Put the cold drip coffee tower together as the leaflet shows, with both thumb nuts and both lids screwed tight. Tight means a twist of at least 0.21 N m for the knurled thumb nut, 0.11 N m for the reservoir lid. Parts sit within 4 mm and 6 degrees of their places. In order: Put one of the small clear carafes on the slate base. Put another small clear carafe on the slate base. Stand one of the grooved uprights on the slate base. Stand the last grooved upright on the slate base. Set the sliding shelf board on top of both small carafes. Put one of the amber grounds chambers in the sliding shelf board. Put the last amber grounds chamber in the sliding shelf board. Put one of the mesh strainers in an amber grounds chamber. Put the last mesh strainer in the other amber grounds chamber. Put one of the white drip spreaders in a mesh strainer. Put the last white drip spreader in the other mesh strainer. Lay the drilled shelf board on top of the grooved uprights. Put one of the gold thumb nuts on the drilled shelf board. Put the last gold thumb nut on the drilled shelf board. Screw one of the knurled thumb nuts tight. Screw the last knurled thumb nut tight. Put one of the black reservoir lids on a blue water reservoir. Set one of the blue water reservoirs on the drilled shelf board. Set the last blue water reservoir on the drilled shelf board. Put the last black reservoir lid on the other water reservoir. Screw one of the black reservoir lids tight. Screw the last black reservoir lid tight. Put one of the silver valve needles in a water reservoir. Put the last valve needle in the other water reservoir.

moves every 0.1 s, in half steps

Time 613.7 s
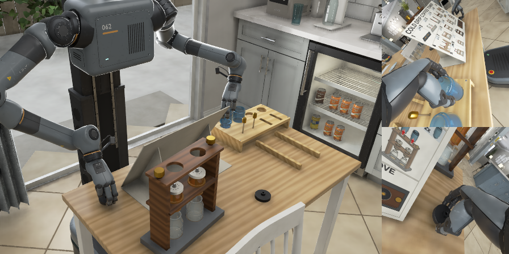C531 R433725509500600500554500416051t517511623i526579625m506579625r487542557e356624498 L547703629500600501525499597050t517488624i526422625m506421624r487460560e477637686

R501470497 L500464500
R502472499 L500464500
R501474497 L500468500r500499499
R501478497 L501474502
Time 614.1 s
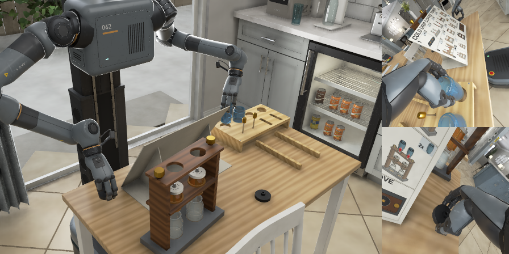C531 R434719509500600500554500416051t517511623i526579625m506579625r487542557e354620497 L546695629500600501525499597050t517488624i526422625m506421624r487458557e477635688

R499484498 L500476500
R498488501 L497480499
R498492501 L497482499
R500496500 L500484500
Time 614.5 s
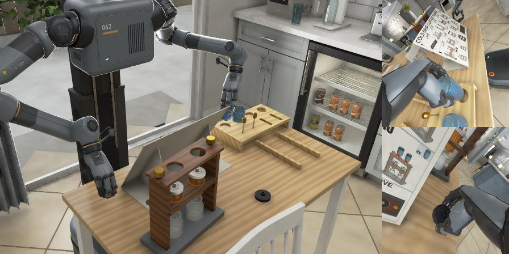C531 R433717509500600500554500416051t517511623i526579625m506579625r487542557e353618497 L546691629500600501525499597050t517488624i526422625m506421624r487458557e476634689

L503490501
L501494502
hold
hold
hold
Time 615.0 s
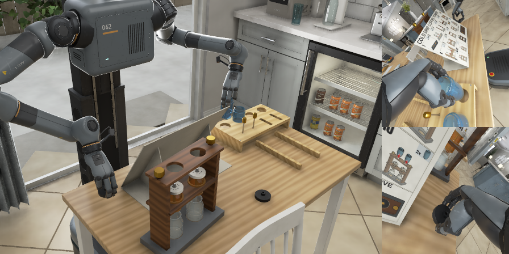C531 R434717509500600500554500416051t517511623i526579625m506579625r487542557e353618497 L546690629500600501525499597050t517488624i526422625m506421624r487458557e476634689

R501494496 L503492497
R504486488 L508482493
R505476479 L511470490t502483498r500499499
R507470472 L516458486
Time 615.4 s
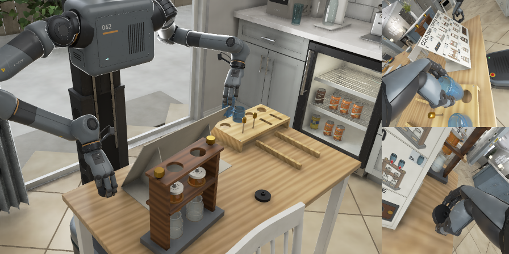C531 R434713506500600501554500416051t517511623i526579625m506579625r487542557e353616496 L548685627500600501525499597050t517488624i526422625m506421624r486457557e478634689

R510464467 L521444480
R511460464e500460487 L523432475
R510460463500498500500 L525426464
R509462461500494500500 L528428452500502500500
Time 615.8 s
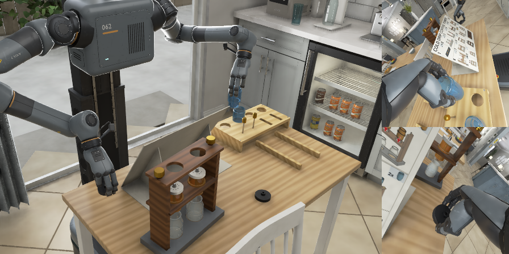C531 R437705498500600501555500416051t517511623i526579625m506579625r487542557e352608494 L553671621500600501525499597050t517488624i526422625m506421624r486457556e486632689

R509464459500492500500 L527432439500504500500
R510466456500492500500 L524440430498504501500
R512470456500492500500 L521450421498504501500
R514472455500490500500 L521456416500506500500
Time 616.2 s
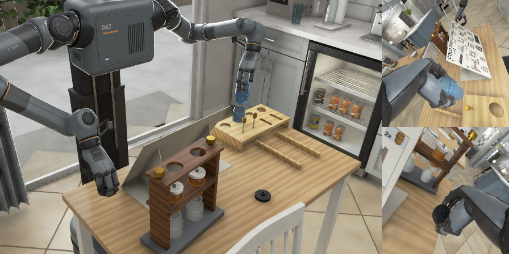C531 R439698489500600501560501420051t517511623i526579625m506579625r487542557e351599494 L558659605500600501528499596050t517488624i526422625m506421624r486457556e502631685

R514472455500488500500 L519458415500506500500
R514470455499488498500 L515458416499506498500
R512470456499490498500 L511456418497506499500
R510470456500490500500 L511456416497506499500
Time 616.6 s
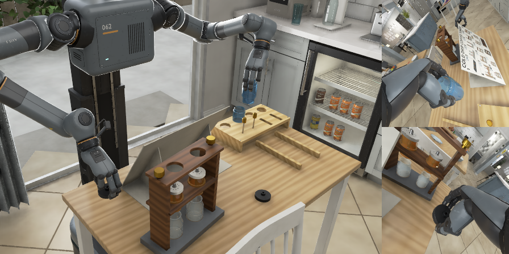C531 R442692479500600501566500425051t517511623i526579625m506579625r487542557e351593494 L562649587500600501533499594049t517488624i526422625m506421624r486457556e519627676

R512470456500488500500 L510460414
R514470457500488500500 L507464413500504500500
R516466461500488500500 L500468411
R515464465500488500500 L492470410497502499500
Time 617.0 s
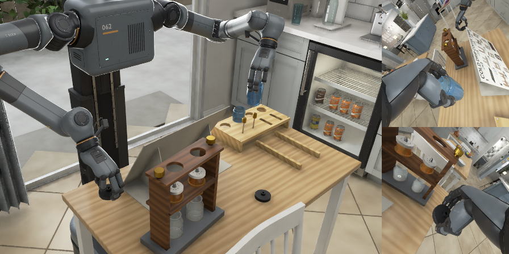C531 R445685470500600501573500432051t517511623i526579625m506579625r487542557e351588494 L563642568500600502535499594049t517488624i526422625m506421624r486457556e533622664

R512462468500488500500 L483472410
R510458469500488500500 L479476410
R510456473499486498500 L473482410
R511452477500486500500 L466484410
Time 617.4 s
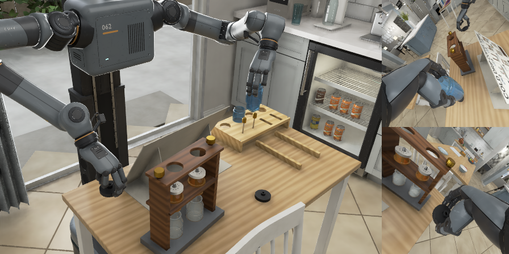C531 R448676464500600501580500439051t517511623i526578625m506579625r487542557e351583494 L558637549500600501536499593049t517488624i526422625m506421624r486457556e541619650

R512450481500488500500 L459488415497498499500
R513448483498488501500 L454492417497496499500
R511448488498486501500 L448494419498496501500
R511450490500486500500 L446494417498496501500
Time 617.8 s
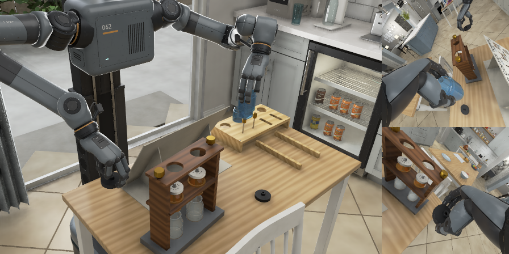C531 R450665461500600500585500448051t517511623i526578625m506579625r487542557e351578495 L549635531500600501533499594049t517488624i526422625m506421624r486457556e545620636

R509456490500488500500 L445496416498496501500
R507466489500490500500 L447496415498496501500
R503476490 L447494417497496499500
R502484493500496500500 L448494419497496499500
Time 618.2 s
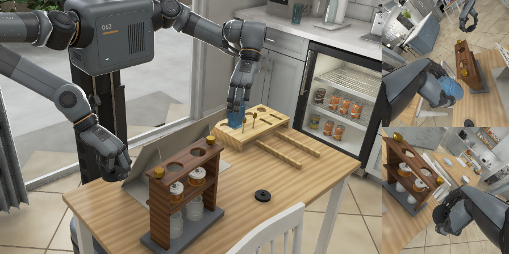C531 R452659459500600500588500453051t517511623i526578625m506579625r487542557e351576496 L538634513501600501530499595049t517488624i526422625m506421624r486457556e546620619

L449494421498496501500
L449496422498496501500
L446498424497496499500
L441498423497496499500
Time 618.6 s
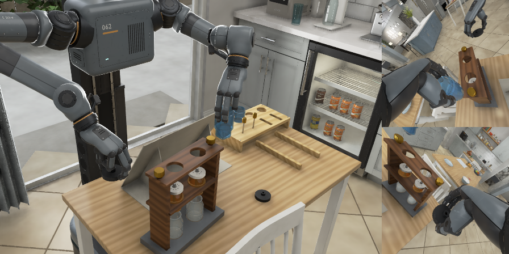C531 R452658458500600500589500454051t517511623i526578625m506579625r487542557e351575496 L527634496501600501527499596049t517488624i526422625m506421624r486457556e544619602

L436500427498496501500
L431502431
L426506439
L422510447
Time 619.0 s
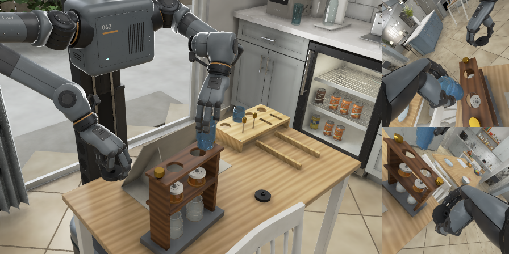C531 R452658458500600500589500454051t517511623i526578625m506579625r487542557e351575496 L512634482500600501525499597049t517487624i526422625m506421624r486457556e538618588

L423514457
L428514464
L439514473500498500500
L450512477
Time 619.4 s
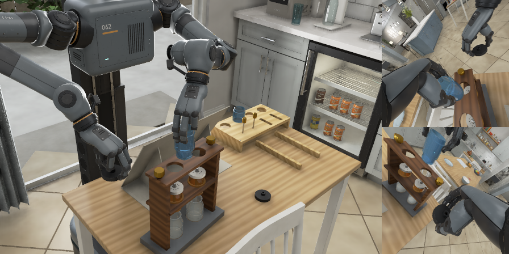C531 R452658458500600500589500454051t517511623i526578625m506579625r487542557e351575496 L498638474501600501525499597049t517487624i526422625m506421624r486457556e531618578

L463514485
L473518490
R501498502 L488518496
L495516498498500501500
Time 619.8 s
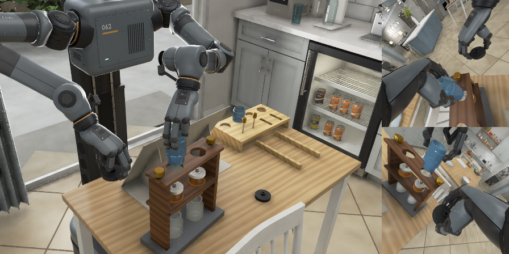C531 R452658459500600500589500454051t517511623i526578625m506579625r487542557e351575496 L493641472500600501525499597049t517487624i526422625m506421624r486457556e528619576

L500510500
hold
hold
Lm500508499
hold
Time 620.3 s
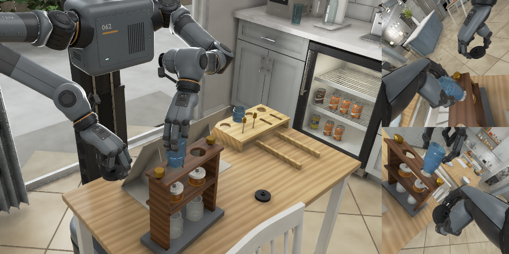C531 R452658459500600500589500454051t517511623i526578625m506579625r487542557e351575496 L493642472500600500525500597049t517487624i526422625m506421624r486457556e528620576

L500502500
L498504501
L496508501
L496510501
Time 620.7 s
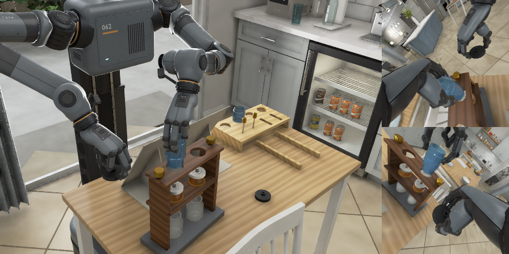C531 R452658459500600500589500454051t517511623i526578625m506579625r487542557e351575496 L493643472500600500525500597049t517487624i526422625m506421625r486457556e527621576

L498510501
L498510501
L501510502
L501510502
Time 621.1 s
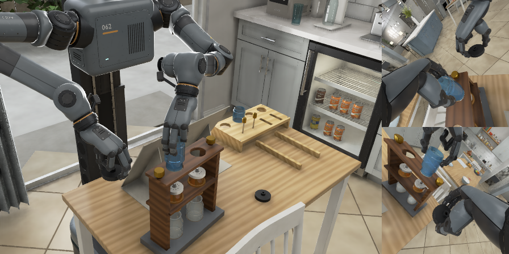C531 R452658459500600500589500454051t517511623i526578625m506579625r487542557e351575496 L492646472500600500525500597049t517487624i526422625m506421625r486457556e527622577

L500510500
L500510500
L500512500
L500512500
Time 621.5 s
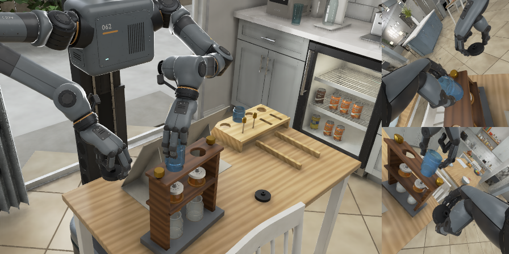C531 R452658459500600500589500454051t517511623i526578625m506579625r487542557e351575496 L492648472500600500525500597049t517487624i526422625m506421625r486457556e527623577

L500510500
L500508500
L498510501
L498510501
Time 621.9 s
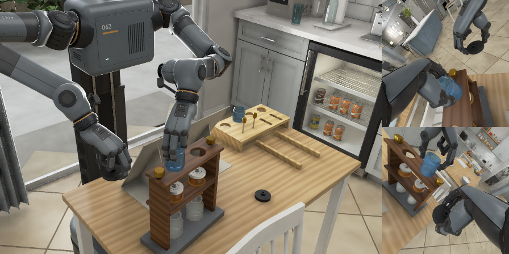C531 R452658459500600500589500454051t517511623i526578625m506579625r487542557e351575496 L492650472500600500525500597049t517487624i526422625m506421625r486457556e527624578

L501510502
L501508502
L501506502
Rt500516498i500491499m500490497r500501499 L500504500t502484498i499509499m500509499
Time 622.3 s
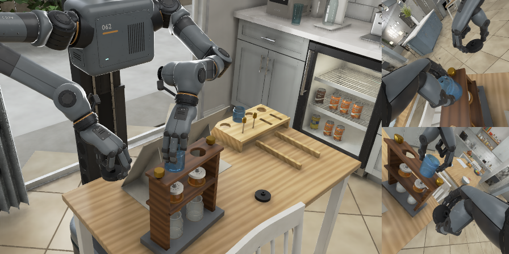C531 R452658459500600500589500454048t517513623i526577624m506578625r487542557e351575496 L492652472500600500525500597046t517485624i526423625m506422625r486457556e526625578

Ri500491499 L500504500
L500500500
Rt501517498i500492499
hold
hold
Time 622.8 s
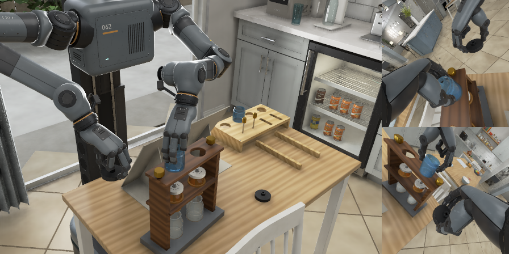C531 R452658459500600500589500454048t516513623i526576625m506577624r486543556e351575496 L492652472500600500525500597046t518486624i526423625m506422625r486457556e526625578

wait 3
Lt500492499i500504499m500504499
Lt500501500i500499500m500500501
Lm500499500
Rt502517498m500491498 Lt500501500i500498500m500498500
Lt500502500i500498500m500498499
Lt500503500i500497500m500497500
Lt500508500i501491500m500491500r500502504
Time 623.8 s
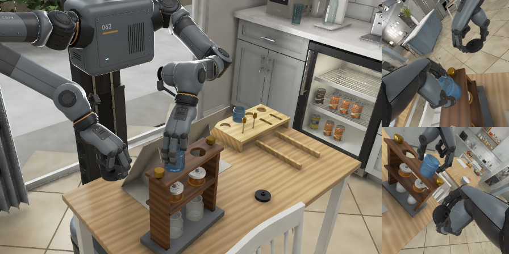C531 R452658459500600500589500454048t516513623i526576625m506577624r486543556e351575496 L492652472500600500525500597054t518490624i527419625m506418625r486457556e526625578

Lt500512500i501487500m500487500r500501505
Lt499509500i501489500m500489499r500501505
Lr500501506
hold
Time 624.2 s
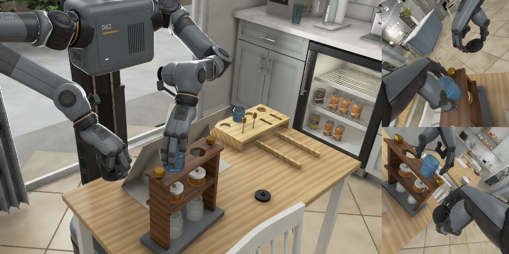C531 R452658459500600500589500454048t516513623i526576625m506577624r486543556e351575496 L492652472500600500525500597077t517500624i528407625m506406625r487459564e526625578

Lr500501504
L500494500
L500486500m500501500
L501474502
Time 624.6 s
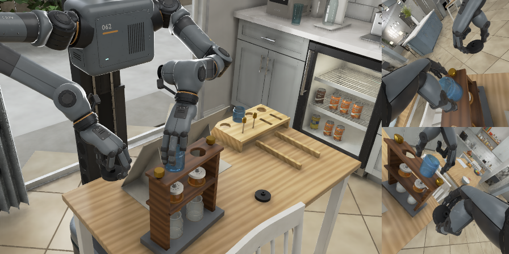C531 R452658459500600500589500454048t516513623i526576625m506577624r486543556e351575496 L492650472500600500525500597077t517500624i528407625m506406625r487460566e526624578

L501460502
L508452510
L519450525500502500500
L536464542500504500500
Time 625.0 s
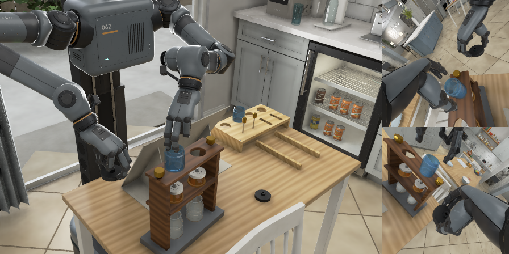C531 R451658458500600500589500454048t516513623i526576625m506577624r486543556e351575496 L495641476500600500526500597077t517500624i528407625m506407625r487460566e529621578

L551486561
L559500572502504499500
L560504574502506499500
L557504573
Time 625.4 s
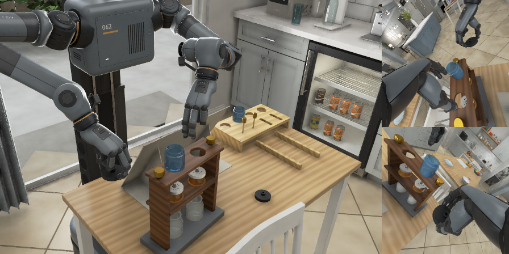C531 R452658459500600500589500454048t516513623i526576625m506577624r486543556e351575496 L508640491501600500529500596077t517500624i528407625m506407625r487460566e537624592

L557506573501504502500
L560508574501506502500
L560508574503506501500
L562508574502504499500
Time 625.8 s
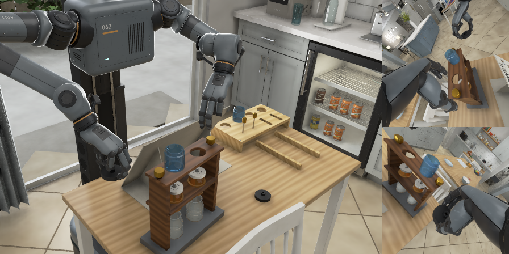C531 R452658459500600500589500454048t516513623i526576625m506577624r486543556e351575496 L520641507500600500532500595077t517500624i528407625m506407625r487460566e542626609

Rt503517498i500492499 L563506571502504499500
L562506569503506501500
L563508571
L562508574500504500500
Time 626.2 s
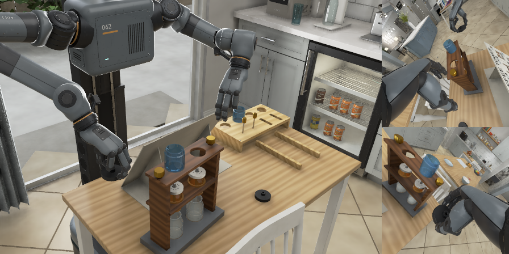C531 R452658458500600500589500454048t518512624i526576625m506577624r486543556e351575496 L534643522500600500535500594077t517500624i528407625m506407625r487460566e544625625

L560506574500504500500
L557506573502504499500
L556506574502504499500
L554508576503504501500
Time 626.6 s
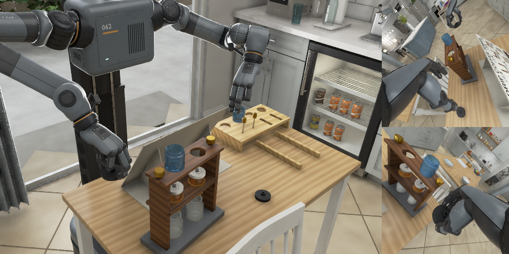C531 R452658459500600500589500454048t518512624i526576625m506577624r486543556e351575496 L546644538501600500538500593077t517500624i528407625m506407625r487460566e543623641

L553510579
Rt500517498i500492499 L549516580
L544520582
L538522584
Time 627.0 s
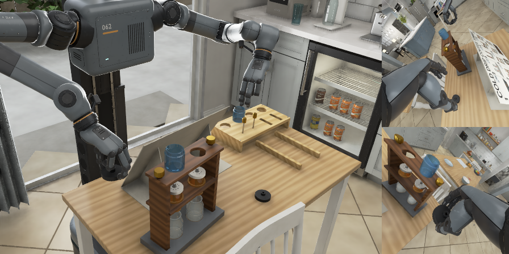C531 R452658459500600500589500454048t517512623i526576625m506577624r486543556e351575496 L556648556500600500538500592077t517500624i528407625m506407625r487460566e538620656

L534524584500498500500
L529528583
L527532584502496499500
L524532585502496499500
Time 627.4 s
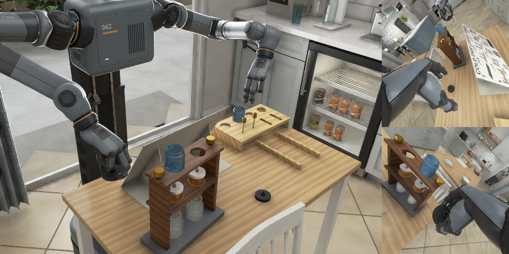C531 R452658459500600500589500454048t517512623i526576625m506577624r486543556e351575496 L562654574500600500536500593077t517500624i528407625m506407625r487460566e530620669

L522530586503494501500
L518530587503494501500
L517534585502494499500
L517536585502494499500
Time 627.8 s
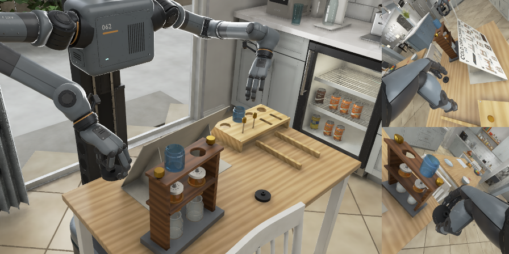C531 R452658459500600500589500454048t517512623i526576625m506577624r486543556e351575496 L566661593500600500532500595077t517500624i528407625m506407625r487460566e519623678

L519536584503494501500
L519536584503494501500
L517536583500494500500
L513538585500494500500
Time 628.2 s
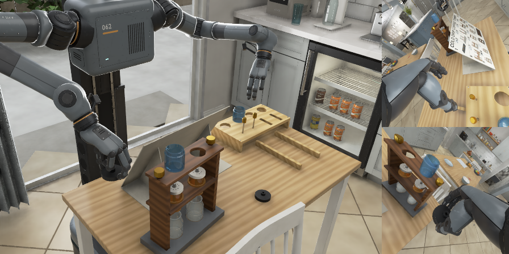C531 R452658459500600500589500454048t517512623i526576625m506577624r486543556e351575496 L570669611500600500528500596077t517500624i528407625m506407625r487460566e510625684

L510540583502494499500
L503544580502496499500
L494550579502496499500
L485552571502496499500e459502516
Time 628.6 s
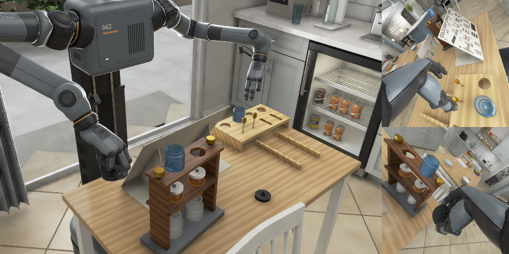C531 R452658459500600500589500454048t517512623i526576625m506577624r486543556e351575496 L570679628500600500524500597077t517500624i528407625m506407625r487460566e501627688

L478550559500496500500
L478546546500496500500
L480542539
L482536534
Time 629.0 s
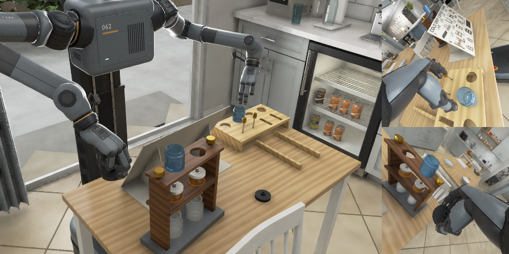C531 R452658459500600500589500454048t517512623i526576625m506577624r486543556e351575496 L565688638500600500522500597077t517500624i528407625m506407625r487460566e493628690

L486530526501498502500
L490522519
L494514513
L496506508
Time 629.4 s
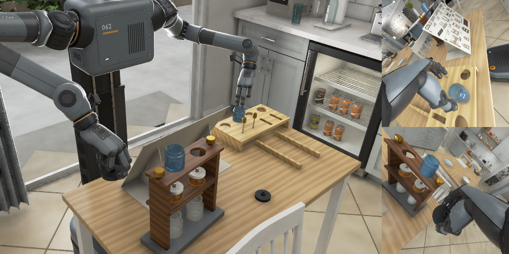C531 R452658459500600500589500454048t517512623i526576625m506577624r486543556e351575496 L563693642500600500522500598077t517500624i528407625m506407625r487460566e490629690

L499502503
hold
hold
L501504502
L499512503
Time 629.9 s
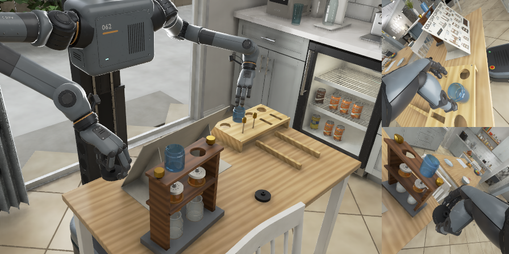C531 R452658459500600500589500454048t517512623i526576625m506577624r486543556e351575496 L563693642500600500522500598077t517500624i528407625m506407625r487460566e490629690

L498520501
L498526501
L498532501
L499536503
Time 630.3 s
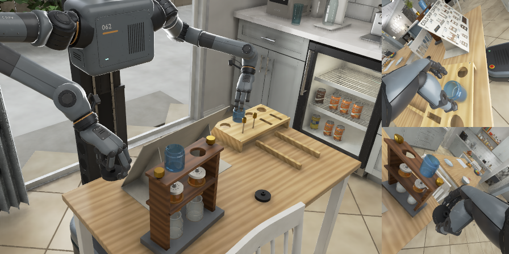C531 R452658459500600500589500454048t517512623i526576625m506577624r486543556e351575496 L563700643499600500522500598077t517500624i528407625m506407625r487460566e490631689

L499536503
L499532503
L498526501
L500520500
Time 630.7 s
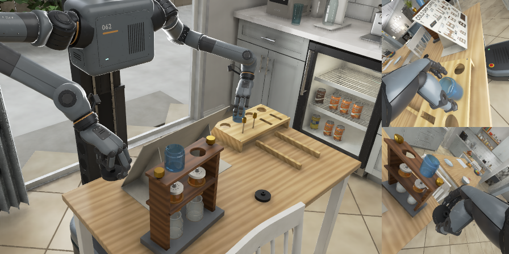C531 R452658459500600500589500454048t517512623i526576625m506577624r486543556e351575496 L563706643500600500522500598077t517500624i528407625m506407625r487460566e490633688

L499514498
L499510498
L500506500
hold
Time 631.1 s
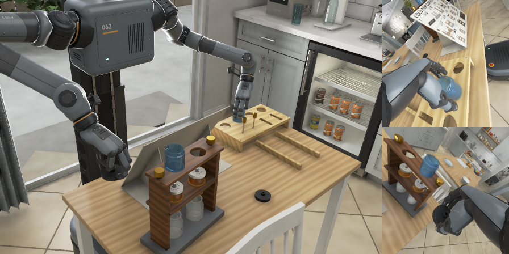C531 R452658459500600500589500454048t517512623i526576625m506577624r486543556e351575496 L563708643500600500522500598077t517500624i528407625m506407625r487460566e490634687

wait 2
Lt500496500i500504500m500505500
hold
Lt500496500i500504500m500505500
Lt500496500i500504500m500505500
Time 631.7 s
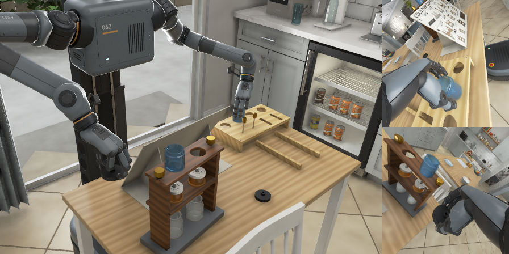C531 R452658459500600500589500454048t517512623i526576625m506577624r486543556e351575496 L563708643500600500522500598068t517496624i527411625m506412625r487460566e490634687

Lt500496500i500504500m500505500
Lt500496500i500504500m500505500
Lt500496500i500504500m500505500
Lt500496500i500504500m500505500
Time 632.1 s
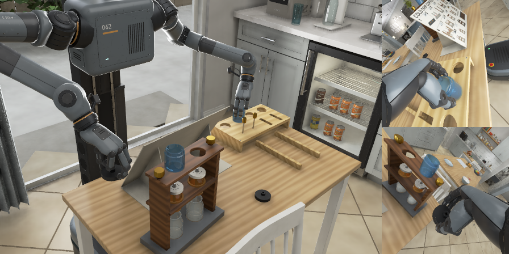C531 R452658459500600500589500454048t517512623i526576625m506577624r486543556e351575496 L563708643500600500522500598058t517491624i527416625m506418625r487460566e490634687

Lt500496500i500504500m500505500
Lt500496500i500504500m500501500
Lt500496500i500505500
Lt500501500i500505500
Lt500499500i500501500m500501500
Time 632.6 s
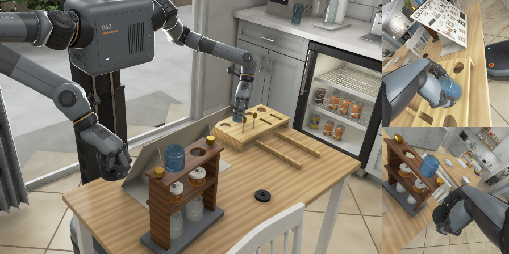C531 R452658459500600500589500454048t517512623i526576625m506577624r486543556e351575496 L563708643500600500522500598053t517489624i526421625m506419625r487460566e490634687

Lt500493499i500502499m500504499r500500499
Lt501486498i500505499m500507498r500500497
Rt500517498i500492499m499492499 Lt501483498i499507499m500508498
Li499508499r500500497
L500494500t501484498i499509499m500510498r500500497
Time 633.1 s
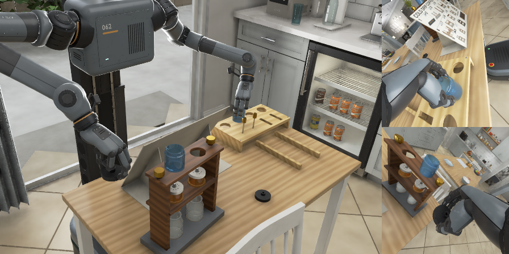C531 R452658459500600500589500454048t515513623i526576625m506578625r486543556e351575496 L563708643500600500522500598049t517487623i526421624m506420624r487460563e490634687

L500488500
L500478500r500500497
L500468500
L499456498r500499497
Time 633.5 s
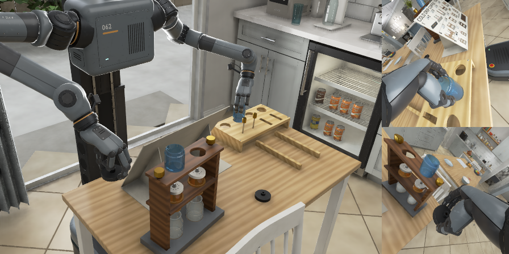C531 R452658459500600500589500454048t515513623i526576625m506578625r486543556e351575496 L563703643500600500522500598049t517487623i526422624m506421624r487460560e490632688

L499446498e495476517
Rt503517499i500492499m499491498 L501436496
L503426490r500499498
L511418483500500500500
